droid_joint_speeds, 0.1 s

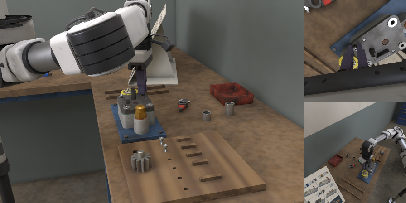R joints 61 102 -76 133 -72 91 99, 573 49 81, 0 0 -100, -41 -91 0, 10. Torso joints 481. Base. Camera 400 -822 383, 21 91 -36, 97 -24 -3

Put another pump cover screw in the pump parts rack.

[-0.07, -0.23, 0.05, -0.03, -0.13, 0.20, -1.94, 1.00, 0.000, 0.000, 0.000, 0.00]
